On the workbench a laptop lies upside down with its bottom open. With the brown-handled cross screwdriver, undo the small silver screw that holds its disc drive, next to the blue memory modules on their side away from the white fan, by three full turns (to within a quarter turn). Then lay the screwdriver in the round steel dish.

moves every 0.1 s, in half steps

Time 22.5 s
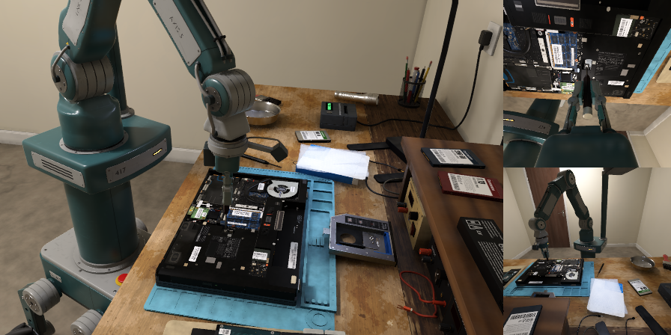C529 R492604409500600500507500400009

R499504504500388500500
R497504504500388500500
R495504505500388498500
R494504503502386498500
R494504503502386500500
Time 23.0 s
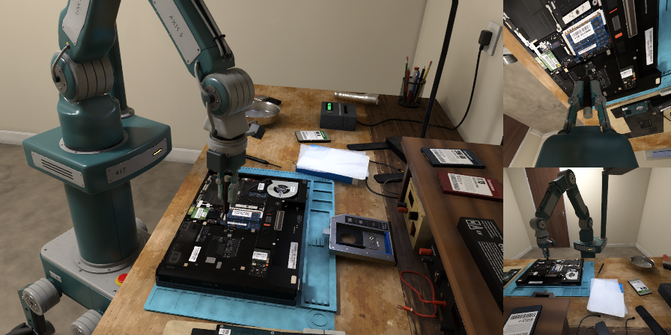C529 R492604410500600500590499455009

R494504503500388500500
R494504503500388500500
R494504501500388500500
R494504501500388500500
R494504499502386500500
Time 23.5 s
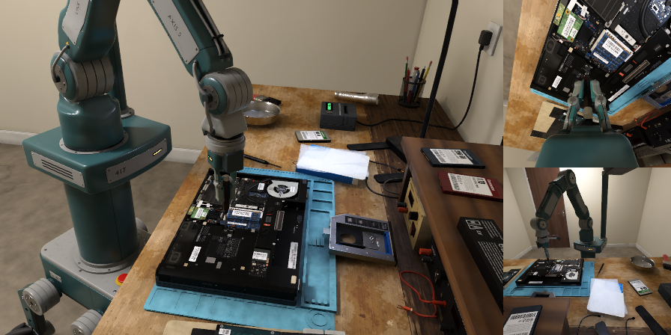C529 R491604410500600499584500554009

R494504497502386500500
R496504499500388500500
R496504499500388500500
R496504499500386500500
R498504496502386500500
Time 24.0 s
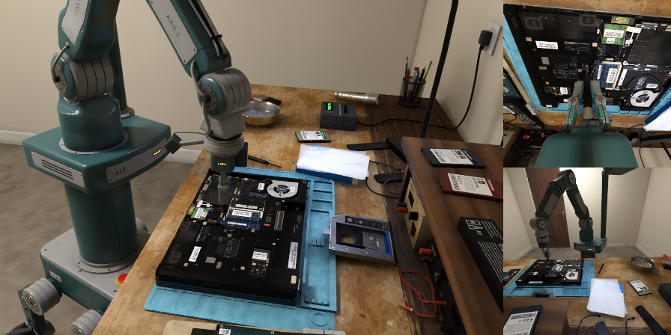C529 R490604410500600499494501600009

R498504496502388500500
R500504498500388500500
R498504498500388498500
R500504498500388500500
R500504498500386500500
